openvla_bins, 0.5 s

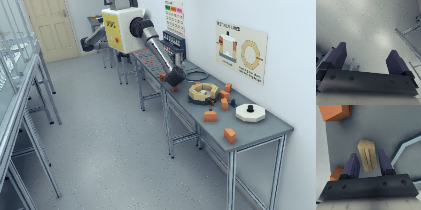R 148 -226 1905, -1 81 58, 71 -41 57, 46. L -329 -432 2447, 11 87 48, 88 14 -46, 94. Base. Camera 1636, -12 -87 -48

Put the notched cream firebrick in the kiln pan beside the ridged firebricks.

129 135 132 128 128 128 102 128 128 128 128 128 128 255 128 128 128
